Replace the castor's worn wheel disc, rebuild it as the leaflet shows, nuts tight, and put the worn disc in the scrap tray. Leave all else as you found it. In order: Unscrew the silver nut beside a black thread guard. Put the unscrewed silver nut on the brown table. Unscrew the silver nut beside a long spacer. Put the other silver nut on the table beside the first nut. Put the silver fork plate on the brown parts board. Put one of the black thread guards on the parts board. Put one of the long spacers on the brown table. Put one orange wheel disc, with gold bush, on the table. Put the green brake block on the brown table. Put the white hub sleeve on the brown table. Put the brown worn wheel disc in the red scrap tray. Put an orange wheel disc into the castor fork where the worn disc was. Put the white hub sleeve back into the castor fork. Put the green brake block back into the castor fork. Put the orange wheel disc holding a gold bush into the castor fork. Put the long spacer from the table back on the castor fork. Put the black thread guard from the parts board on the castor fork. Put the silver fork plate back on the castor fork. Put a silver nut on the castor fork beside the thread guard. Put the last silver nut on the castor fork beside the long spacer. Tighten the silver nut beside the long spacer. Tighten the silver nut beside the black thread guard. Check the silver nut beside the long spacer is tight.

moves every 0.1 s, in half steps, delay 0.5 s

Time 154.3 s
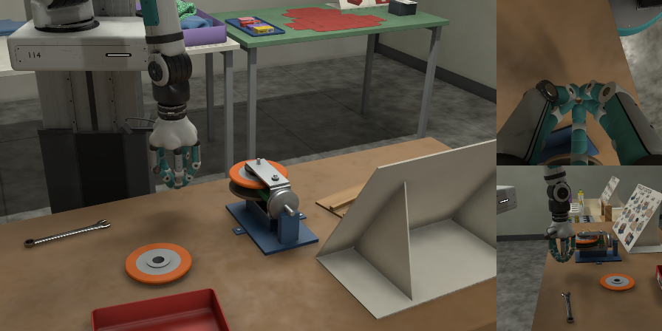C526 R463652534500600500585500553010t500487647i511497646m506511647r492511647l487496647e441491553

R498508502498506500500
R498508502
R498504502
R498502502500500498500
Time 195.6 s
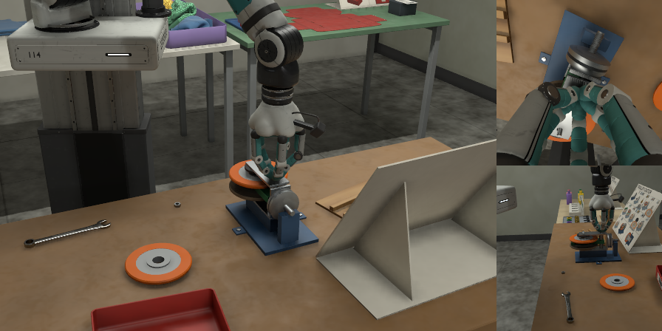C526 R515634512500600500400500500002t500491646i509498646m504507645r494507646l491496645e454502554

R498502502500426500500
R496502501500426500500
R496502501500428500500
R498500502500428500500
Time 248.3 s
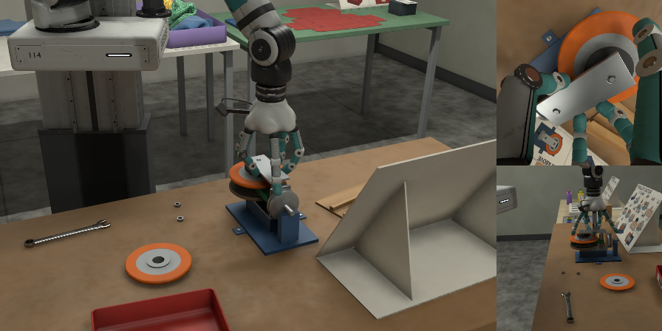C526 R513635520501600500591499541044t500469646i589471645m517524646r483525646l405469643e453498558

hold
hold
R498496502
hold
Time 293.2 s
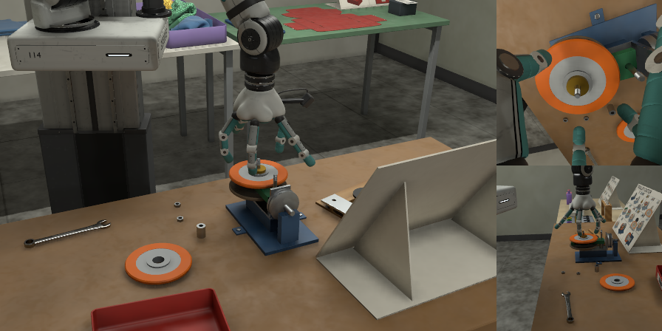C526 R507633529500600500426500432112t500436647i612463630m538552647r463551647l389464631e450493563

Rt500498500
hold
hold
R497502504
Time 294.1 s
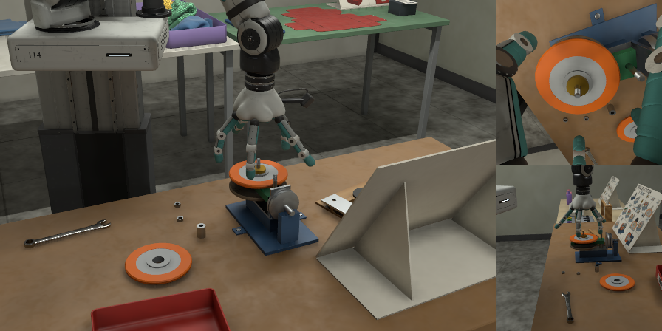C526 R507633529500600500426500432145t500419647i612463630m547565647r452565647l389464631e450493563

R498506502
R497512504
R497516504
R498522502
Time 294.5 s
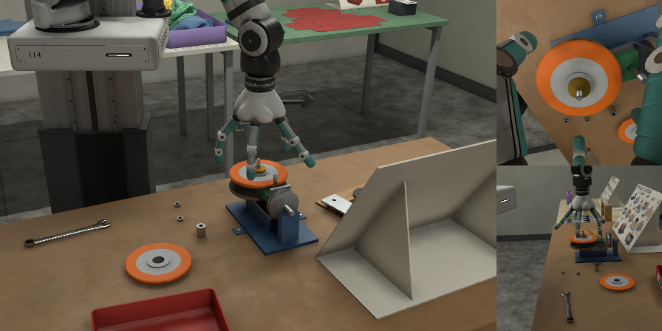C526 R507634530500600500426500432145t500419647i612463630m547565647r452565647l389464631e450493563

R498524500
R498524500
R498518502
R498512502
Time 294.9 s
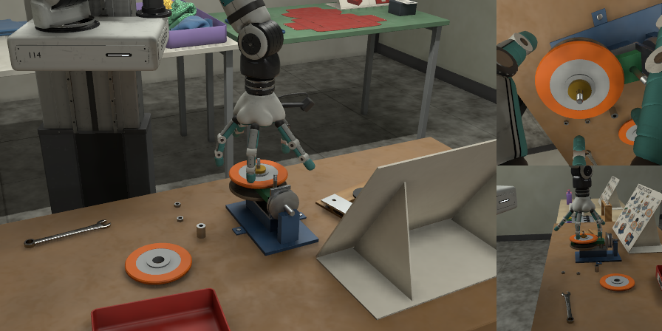C526 R507637530500600500426499433145t500419647i612463630m547565647r452565647l389464631e452494562

R498506502
hold
hold
hold
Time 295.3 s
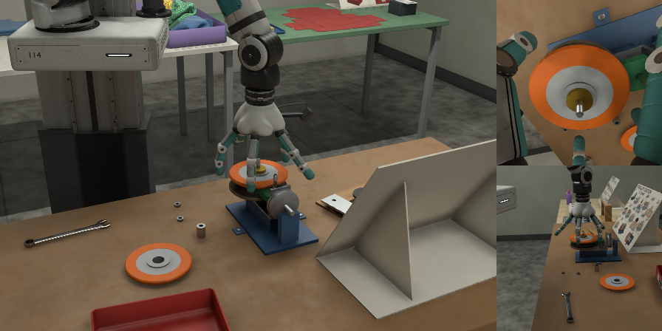C526 R507642530499600500426499432145t500419647i612463630m547565647r452565647l389464631e454498561

Rt500505500m498498500r502497500l498499498
Rt500507500m497496500r503496500
Rr503496500
Rm498497500r502497500l499500499
Rt500498500m499500500r500499500
Rt500501501m497497501r503497501l500501500
Rt500499500m499499500r501499500l499500499
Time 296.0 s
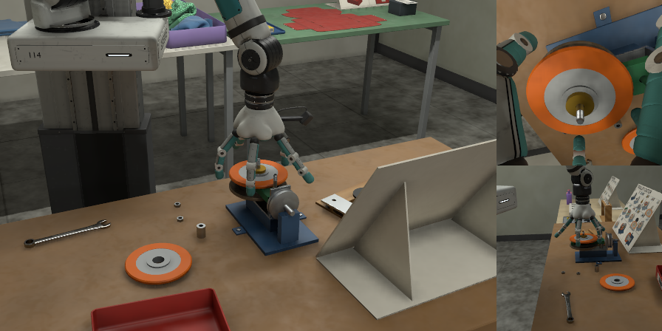C526 R507643530500600500426500432141t500422647i612463630m546564647r454564647l389464630e455498560

Rt500501500i501500499r501499500l498499498
Rt500506500i499500500m498496500r503496500l499499499
Rt500502500i501500499m499498500r501499500l497499497
Rt500503500m498497500r502497500
Rt500502500m498497500r502497500
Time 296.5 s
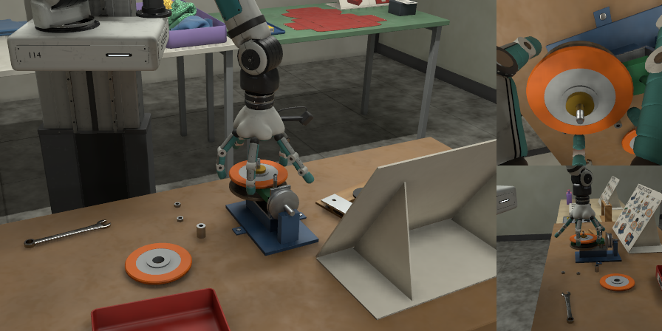C526 R507643530500600500426500432132t500425647i612463630m543560647r457560647l390465632e455498560

Rt500503500m498497500
Rt500503500m498497500r502497500
Rt500503500m498497500r502497500
Rt500500499m500499500r500499500
Rt500505500i501500499m497496500r503496500l500500499
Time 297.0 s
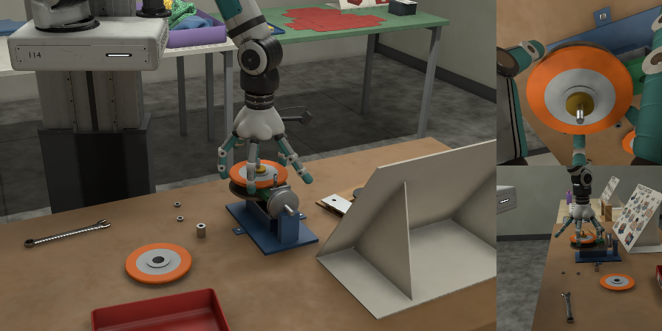C526 R507643530500600500426500432123t500430647i610464632m541556647r459556647l389464631e455498560

Rt500511500i498501502m494492500r506492500l503501502
Rt500514500i495502504m492490500r508490500l505502505
Ri493502505l505501504
Rt500515500i494502505m491488500r509488500l504501503
Ri494502504l504501503
Ri494502504
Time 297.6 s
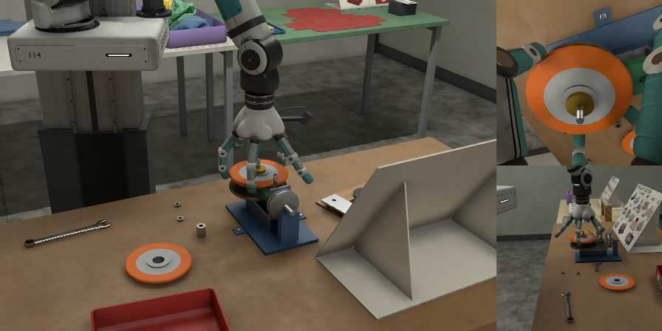C526 R507643530500600500426500432119t500432646i610464632m540554647r461554647l391465632e455498560

hold
Ri495501503m491489500l502501501
Ri495501503
R500496500
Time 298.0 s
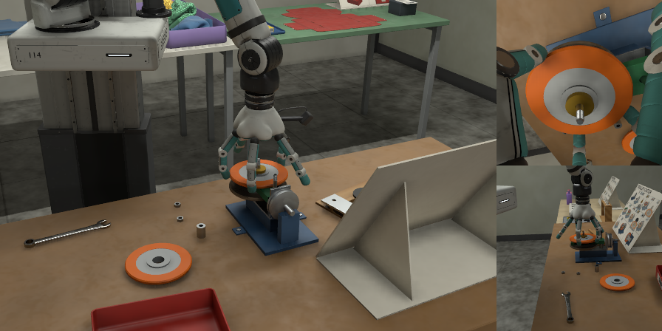C526 R507643530500600500426500432117t500433647i603467638m539554647r461554647l397467638e455498560

R500492500i497501501l504501502
R498488502
R498486502i498501501l505501503
R498484502i497501501l505501503
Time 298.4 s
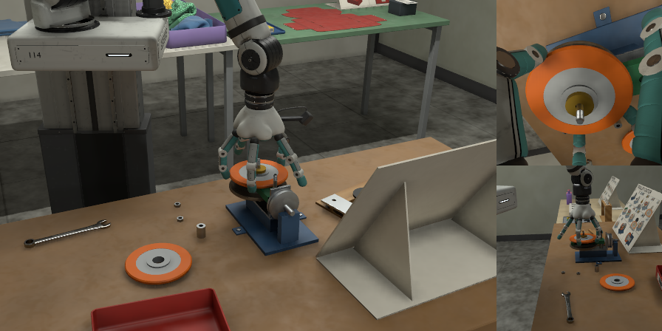C526 R507643530500600500426500432117t500433647i596469642m539554647r461553647l401468640e455498560

R498486502
R498484502
R498484502
R498484502
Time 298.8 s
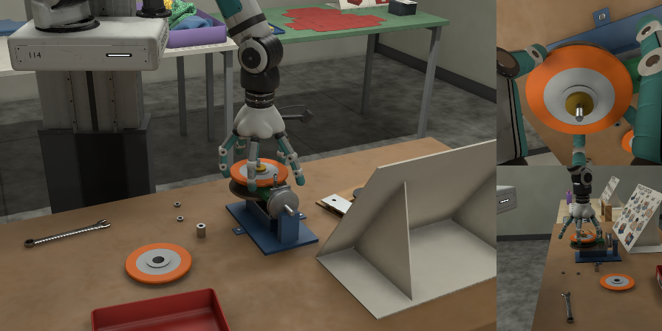C526 R507642530500600500426500432117t500433647i592470644m539554647r461553647l405469642e454497561

R498486502
R498486502
R498486502
R497486504
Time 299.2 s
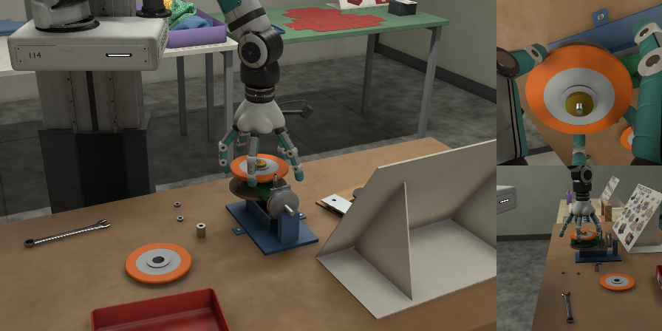C526 R507639530500600500426500432117t500432647i589471645m539554647r461553647l408470644e453496562

R497486504
R498484502
R498484502
R500484502
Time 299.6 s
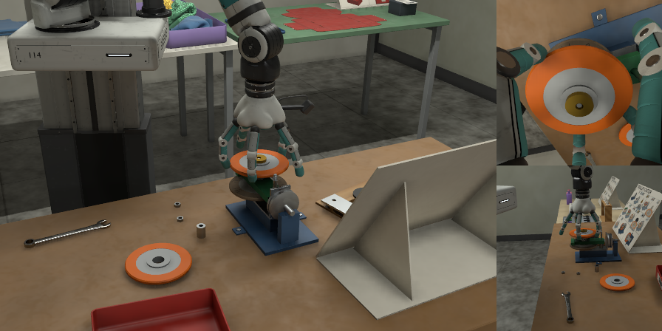C526 R507637530500600500426500432117t500432647i589471645m539554647r461553647l408470645e452494562

R500486502
R500486502
R498486502
R498486502
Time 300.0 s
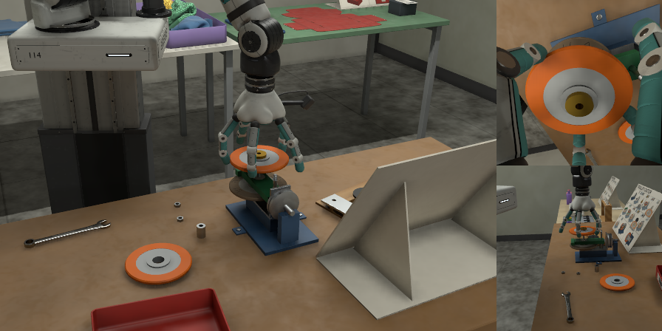C526 R507634530500600500426500432117t500432647i589471645m539554647r461553647l408470645e450493563

hold
hold
hold
R498494502
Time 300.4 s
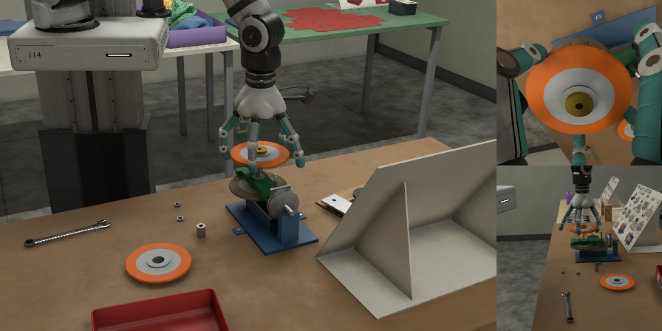C526 R508632530500600500426500432117t500433647i589471645m539554647r461553647l408470645e449492564

R498490502
R498480502
R499474504
R510474514
R521478525500498498500
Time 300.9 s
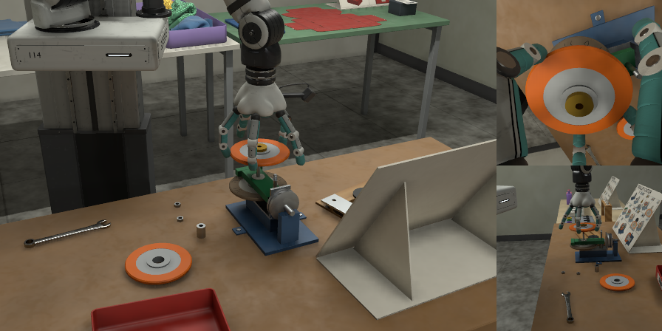C526 R508631530500600500426500432117t500433647i589471645m539554647r461553647l408470645e449491564

R531486537500496500500
R538494546500494500500
R543500553500492500500
R547500555500490500500
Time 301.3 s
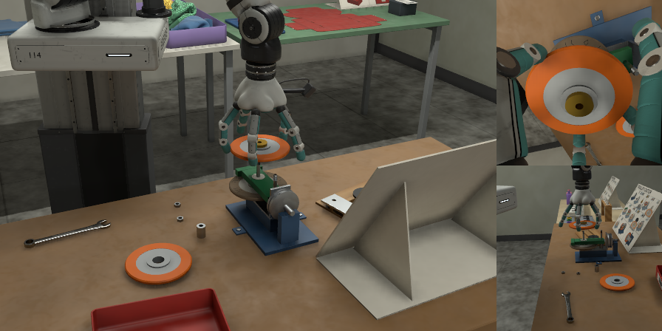C526 R508627530500600500426500433117t500433647i589471645m539554647r461553647l408470645e447489565

R546500557500490500500
R548500557500490498500
R548498557502490498500
R547496555502490498500
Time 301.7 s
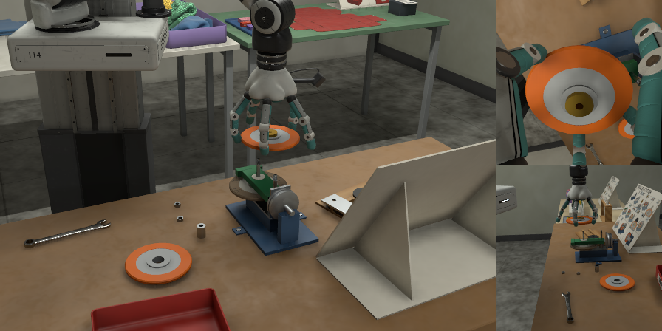C526 R516625538500600500429500430117t500433647i589471645m539554647r461553647l408470645e451490570

R547496555500490500500
R549496555500490500500
R546506557500490498500
R543516555500490498500
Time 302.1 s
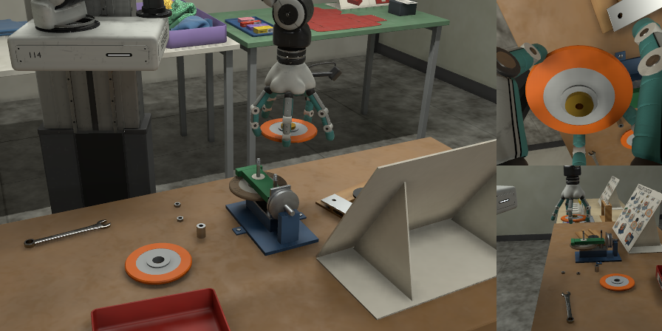C526 R526626551500600499434500425117t500433647i589471645m539554647r461553647l408470645e456493575

R534536545500488500500
R527554534500488500500
R515568520500490498500
R505572509500490498500
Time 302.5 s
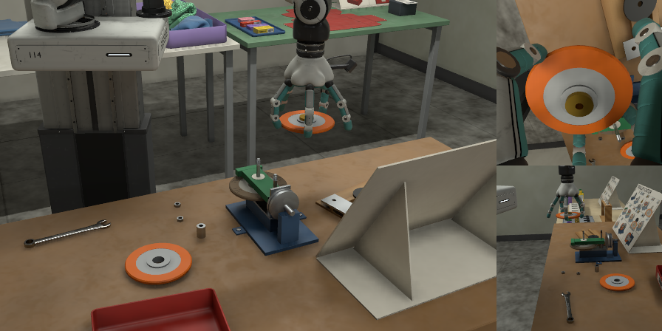C526 R537626562500600500440500420117t500433647i589471645m539554647r461553647l408470645e462497580

R498570500500492498500
R498564500500494498500
R498554500500496498500m492489500r508488500
R498546500
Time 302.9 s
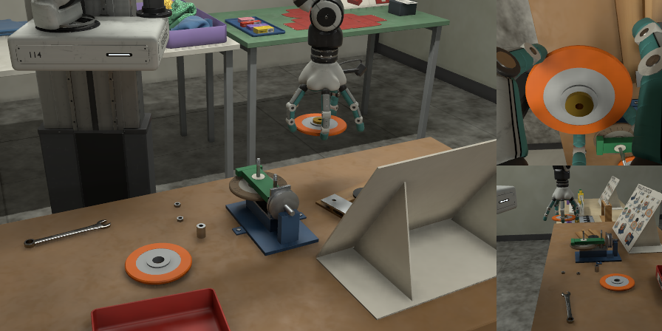C526 R545635571499600500447499415117t500433647i589471645m539554647r461553647l408470645e469507583

R500538500
R500530498
R500522500
R500514500
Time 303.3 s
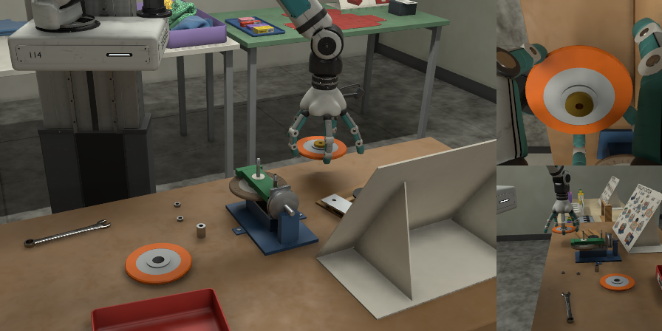C526 R545651572500600500452500413117t500433647i589471645m539554647r461553647l408470645e474516583

R500506502
R498500500
hold
hold
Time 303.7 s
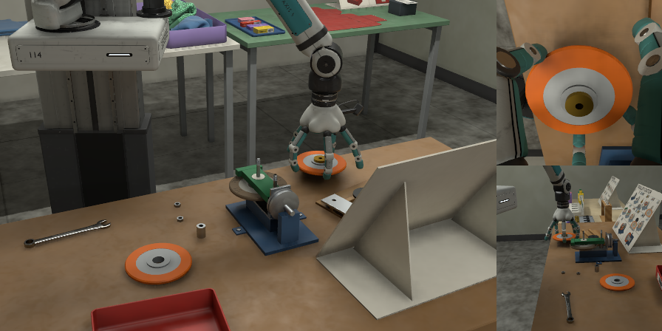C526 R546659572500600500452500412117t500432647i589471645m539554647r461553647l408470645e477521582

hold
hold
hold
R498500502
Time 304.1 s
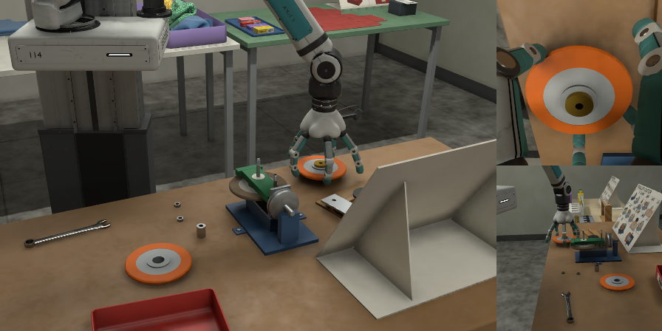C526 R546661572500600500452500412117t500432647i589471645m539554647r461553647l408470645e477522582

R498502502
R498504502
R498504500
R498504500
R498504500
R496504499
R496502499
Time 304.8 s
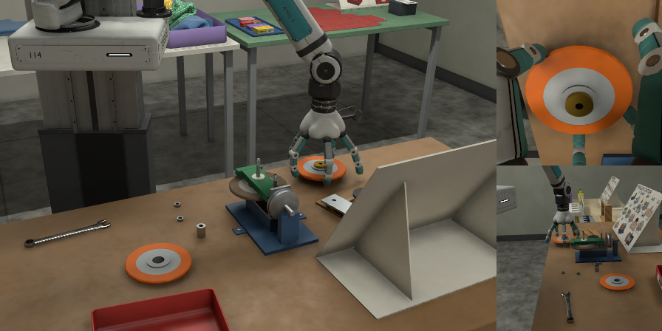C526 R546661572501600500452500412117t500432647i589471645m539554647r461553647l408470645e477523582

R498502500
R500502500
R500502502
R498496502
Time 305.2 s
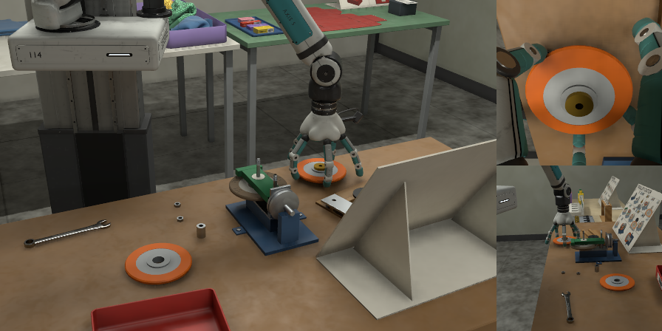C526 R546663572500600500452500412117t500432647i589471645m539554647r461553647l408470645e478524582

hold
hold
hold
hold
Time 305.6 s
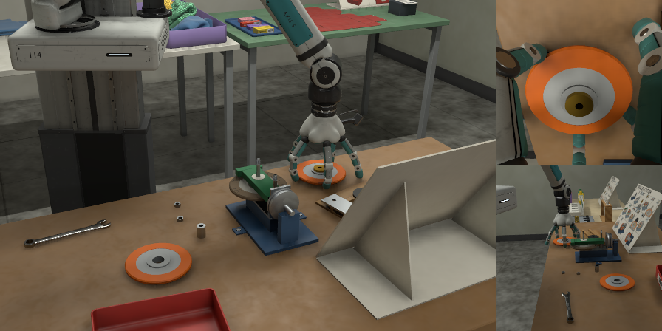C526 R546664572500600500452500412117t500433647i589471645m539554647r461553647l408470645e478525582

hold
R500498500
Rt500512500m495491500r506491500
Rt500504500m498497500r502497500
Rt500499500m500501500r500501500
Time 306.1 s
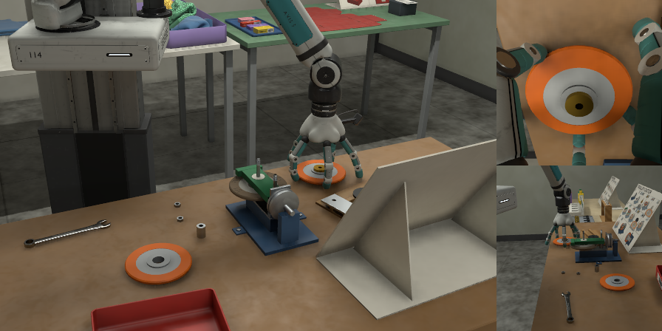C526 R546664572500600500452500412117t500433647i589471645m539554647r461553647l408470645e478524582

Rm500501500
Rm500501500r500501500
Rt500500501m501501500r499501500
Rt500498500m502502500r498502500
Rt500491500i508498496m505507500r494507500l493498496
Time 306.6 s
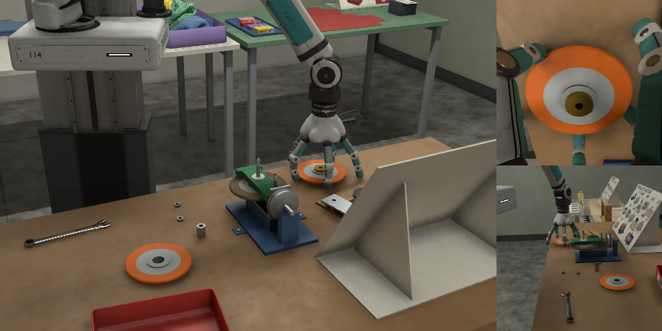C526 R546664572500600500452500412119t500431647i589471645m539554647r460554647l408470645e478524582

Rt500489500i513496493m506508500r494508500l488496493
Rt500492500i513496492l485495490
Ri513496491l487496490
Rt500501500i510496492l491497492
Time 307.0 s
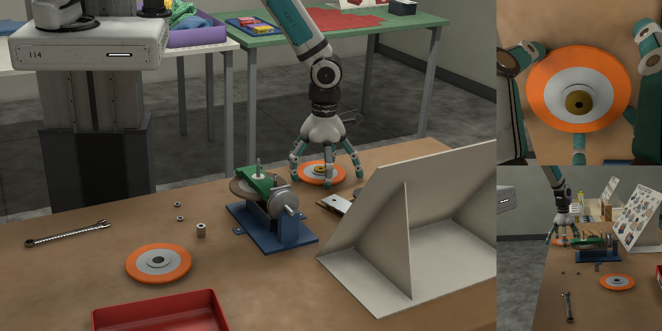C526 R546664572501600500452500412123t500429647i589471645m540556647r459556647l408470645e478524582

Ri508497494l494498495
Rt500502499i505498496
Rl498500498
Ri501500499l499500499
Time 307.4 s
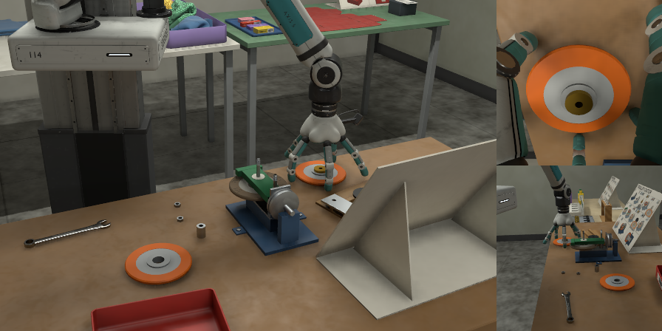C526 R546664572501600500452500412143t500419647i604466636m546563647r454563647l394465635e478524582

R496494499
R496490499500502500500
R496480501500504500500i502499498
R498472502500506500500t500502500i502499498m499499500r501499500
R498460502500508500500t500501500m500499500r501500500
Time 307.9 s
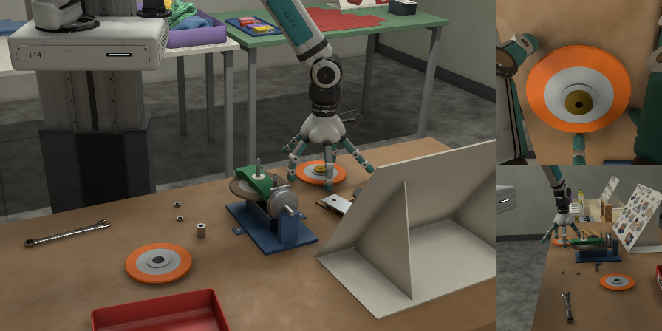C526 R546664572501600500452500412141t500421646i612463630m546564647r453563647l388464630e478524582

R498450500500510500500t500505501i499500500m498497501r503497501l502501502
R498440500500510500500t500501500i500500499m500499500r501499500l499500500
R498432500500512500500t500503500i501500499m498497500r502497500
R500422500500514500500t500505500m496495500r504495500
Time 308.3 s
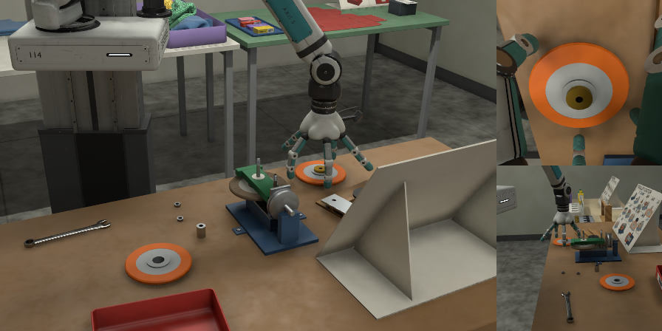C526 R546660572501600500450500414140t500422646i612463630m546563647r454563647l387463629e477522582

R496418497500512502500t500509500m494493500r505493500
R489414490500512502500t500509500m494492500r506491500
R478418483502512500500t500507500m494492500r506491500
R466432469502512500500t500505500m494491500r506491500
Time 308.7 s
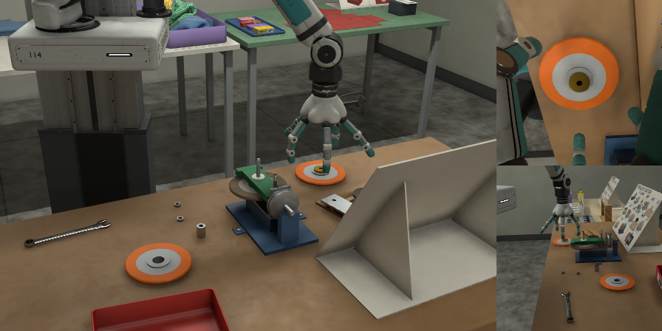C526 R546648572501600500443500418135t500425647i612463629m545561647r456561647l387463629e473513583

R456450453500512500500t500505500m494492500r506492500
R448470442500514502500t500506500m494492500r506492500
R444484438500514502500t500507500m497496500r503496500
R441494435500512500500t500508500m497496500r503496500
